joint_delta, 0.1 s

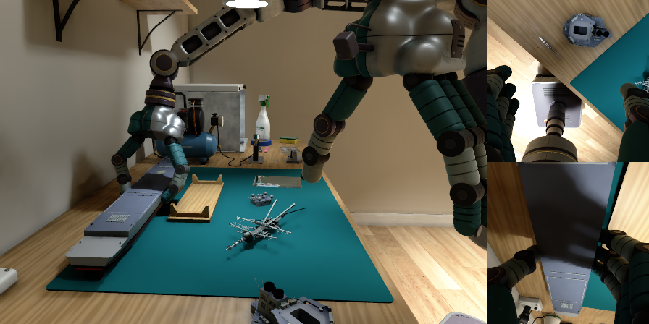R joints 67 60 35 64 -39 46 -170, 647 -785 62, 24 9 -97, -73 68 -12, 90, tips 0 -63 232, 37 54 235, 0 55 235, -37 56 235. L joints -35 53 -13 96 -11 42 125, 643 -111 230, 0 0 -100, 0 -100 0, 202, tips 0 120 232, 37 -117 234, 0 -117 234, -37 -117 234. Torso joints 180. Camera 1107 122 370, -65 -73 -23, -75 67 1

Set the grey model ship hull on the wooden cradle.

R502493502505502501500485t500514499i500493500m500491499r500491499 L500499500501500500500500
